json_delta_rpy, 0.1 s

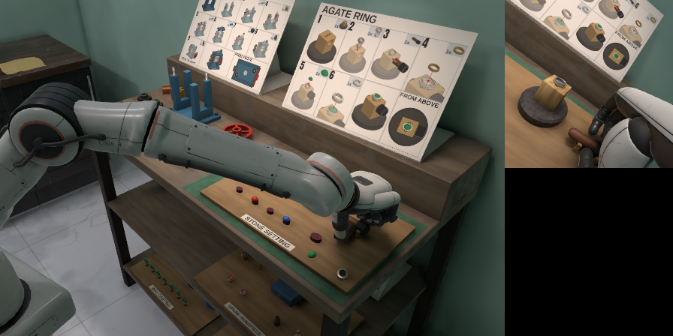R 586 -582 22, 22 -4 -97, 95 -23 23, 14, tips 24 42 154, 24 92 156, 9 62 105, -14 57 94, -31 55 85. Camera -127 -763 641, 70 44 -55, 53 -85 0

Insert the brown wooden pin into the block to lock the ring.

{"arm": {"grip": 0.04}}
